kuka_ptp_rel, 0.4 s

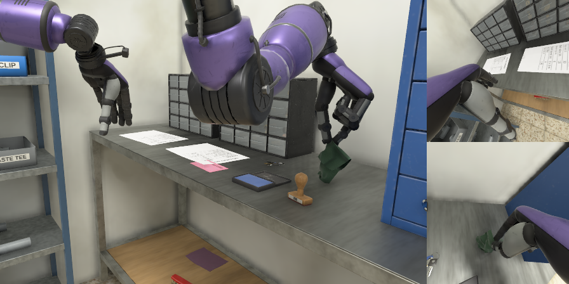R joints 17 12 24 96 -21 -102 56, 631 -745 1015, -1 17 -98, 3 -98 -17, 0, tips 27 71 216, 29 96 218, 12 79 110, -17 75 98, -39 74 89. L joints 62 14 -92 88 25 -75 85, 765 -24 1009, 0 0 -100, -100 0 0, 168, tips 26 19 216, 37 -182 218, 7 -183 219, -22 -184 213, -49 -181 180. Torso joints 794. Camera -349 -502 1207, 97 11 -22, 11 -99 1

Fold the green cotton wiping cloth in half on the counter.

R: PTP_REL {A1 -4.04, A2 -0.48, A3 -6.59, A4 0.98, A5 -10.34, A6 6.17, A7 6.14}
R: GRIP(0.2)
